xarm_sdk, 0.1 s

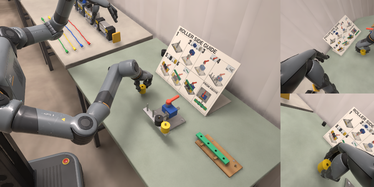R 672 31 61, 0 0 -100, 87 50 0, 30, tips 16 22 124, 26 69 125, 6 68 125, -13 42 57. L 543 271 338, 0 0 -100, -100 0 0, 96, tips 17 13 122, 29 -106 123, 6 -107 125, -18 -107 121. Base. Camera 393 -832 892, 21 69 -70, 95 -30 0
right.set_servo_cartesian([671.8, 31.3, 61.4, 179.8, 0.0, 119.7])
right.set_gripper_position(265)
right.move_thumb(16.3, 22.2, 123.8)
right.move_index(25.5, 69.1, 124.9)
right.move_middle(5.6, 68.2, 124.7)
right.move_ring(-13.4, 41.6, 57.2)
left.set_servo_cartesian([543.4, 270.6, 338.0, 179.9, 0.0, -90.0])
left.set_gripper_position(850)
left.move_thumb(16.9, 12.6, 122.0)
left.move_index(29.1, -106.0, 123.5)
left.move_middle(5.6, -106.9, 124.6)
left.move_ring(-18.0, -107.0, 121.0)
base.move(0.0, 0.0, 0.0)

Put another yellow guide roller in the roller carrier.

right.set_servo_cartesian([666.1, 4.6, 88.2, 179.6, -0.1, 117.6])
right.set_gripper_position(133)
right.move_thumb(17.4, 31.4, 122.4)
right.move_index(25.5, 64.1, 123.9)
right.move_middle(5.6, 64.1, 123.5)
right.move_ring(-13.4, 41.9, 56.7)
left.set_servo_cartesian([543.2, 270.4, 338.2, 179.9, 0.0, -90.0])
